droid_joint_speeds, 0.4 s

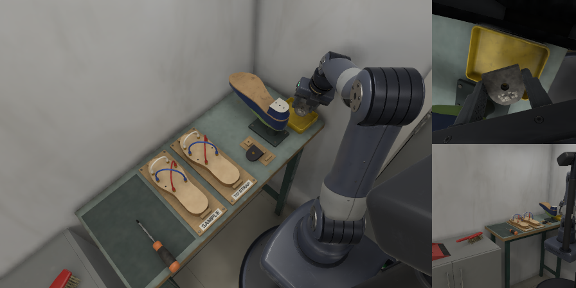R joints 50 20 99 15 52 2, 364 -287 85, 27 0 -96, -84 -49 -24, 49. Torso joints 427. Base. Camera 56 363 884, 43 -35 -83, -70 -71 -7

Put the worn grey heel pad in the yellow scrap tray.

[-0.02, 0.05, 0.02, 0.01, -0.07, 0.00, 0.65, 0.000, 0.000, 0.000, 0.000]
